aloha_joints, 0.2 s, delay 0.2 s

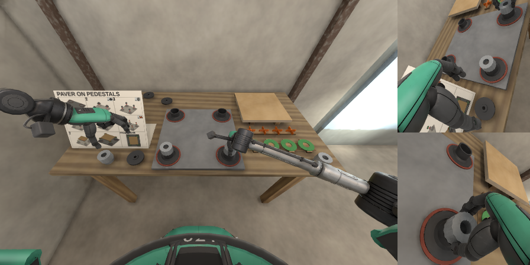R joints 43 45 -67 112 17 -80 80, 467 -149 66, 1 0 -100, 96 -27 0, 50, tips 14 14 124, 24 78 125, 7 80 125, -10 42 56, -22 42 51. L joints 94 94 -95 123 100 -50 -21, 399 298 232, 0 0 -100, -71 70 -1, 84, tips 15 2 124, 23 -96 126, 6 -96 125, -10 -40 66, -21 -39 59. Torso joints 311. Base. Head 0 45. Camera 105 0 587, 66 0 -75, 0 -100 0
[1.640, 1.645, -1.667, 2.146, 1.739, -0.878, -0.359, 0.87, 0.015, 0.002, 0.124, 0.023, -0.096, 0.126, 0.006, -0.096, 0.125, -0.010, -0.040, 0.066, -0.021, -0.039, 0.059, 0.752, 0.788, -1.172, 1.956, 0.290, -1.394, 1.394, 0.52, 0.014, 0.014, 0.124, 0.024, 0.078, 0.125, 0.007, 0.080, 0.125, -0.010, 0.042, 0.056, -0.022, 0.042, 0.051, 0.311, 0.000, 0.000, 0.000, -0.001, 0.785]

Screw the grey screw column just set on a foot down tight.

[1.642, 1.640, -1.664, 2.144, 1.739, -0.882, -0.355, 0.87, 0.015, 0.003, 0.124, 0.023, -0.096, 0.126, 0.006, -0.097, 0.125, -0.010, -0.040, 0.066, -0.021, -0.039, 0.059, 0.745, 0.720, -1.177, 1.909, 0.249, -1.516, 1.544, 0.36, 0.017, 0.048, 0.116, 0.022, 0.062, 0.122, 0.006, 0.064, 0.121, -0.011, 0.042, 0.056, -0.022, 0.042, 0.051, 0.309, 0.000, 0.000, 0.000, -0.001, 0.785]
